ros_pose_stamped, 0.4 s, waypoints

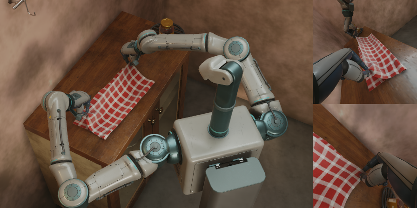R 605 163 992, 8 -11 -99, 77 63 0, 0, tips 17 42 121, 21 56 121, 5 30 75, -8 26 70, -18 29 63. L 398 394 989, 6 -7 -100, -70 71 -9, 0, tips 15 -40 123, 17 -54 121, 7 -33 71, -8 -29 64, -17 -31 56. Camera -656 421 2358, 59 -18 -79, -27 -96 1
right_pose: {position: {x: 0.6050, y: 0.1627, z: 0.9923}, orientation: {x: 0.427, y: 0.902, z: -0.031, w: 0.061}}
right_gripper: {position: 0.0000}
right_thumb: {thumb_x: 0.0167, thumb_y: 0.0423, thumb_z: 0.1212}
right_index: {index_x: 0.0210, index_y: 0.0560, index_z: 0.1214}
right_middle: {middle_x: 0.0053, middle_y: 0.0296, middle_z: 0.0751}
right_ring: {ring_x: -0.0080, ring_y: 0.0264, ring_z: 0.0699}
right_little: {little_x: -0.0178, little_y: 0.0286, little_z: 0.0634}
left_pose: {position: {x: 0.3978, y: 0.3941, z: 0.9893}, orientation: {x: -0.377, y: 0.925, z: -0.041, w: 0.014}}
left_gripper: {position: 0.0000}
left_thumb: {thumb_x: 0.0152, thumb_y: -0.0405, thumb_z: 0.1229}
left_index: {index_x: 0.0170, index_y: -0.0540, index_z: 0.1205}
left_middle: {middle_x: 0.0070, middle_y: -0.0328, middle_z: 0.0707}
left_ring: {ring_x: -0.0077, ring_y: -0.0290, ring_z: 0.0642}
left_little: {little_x: -0.0169, little_y: -0.0312, little_z: 0.0565}

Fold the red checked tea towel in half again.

right_pose: {position: {x: 0.6166, y: 0.1735, z: 0.9728}, orientation: {x: 0.427, y: 0.902, z: -0.030, w: 0.062}}
right_thumb: {thumb_x: 0.0168, thumb_y: 0.0474, thumb_z: 0.1193}
right_index: {index_x: 0.0209, index_y: 0.0536, index_z: 0.1203}
right_middle: {middle_x: 0.0055, middle_y: 0.0291, middle_z: 0.0739}
right_ring: {ring_x: -0.0083, ring_y: 0.0261, ring_z: 0.0685}
right_little: {little_x: -0.0172, little_y: 0.0291, little_z: 0.0645}
left_pose: {position: {x: 0.4131, y: 0.4081, z: 0.9679}, orientation: {x: -0.378, y: 0.925, z: -0.041, w: 0.016}}
left_gripper: {position: 0.0001}
left_thumb: {thumb_x: 0.0182, thumb_y: -0.0660, thumb_z: 0.1101}
left_index: {index_x: 0.0209, index_y: -0.0339, index_z: 0.1117}
left_middle: {middle_x: 0.0071, middle_y: -0.0322, middle_z: 0.0698}
left_ring: {ring_x: -0.0079, ring_y: -0.0291, ring_z: 0.0635}
left_little: {little_x: -0.0163, little_y: -0.0310, little_z: 0.0575}
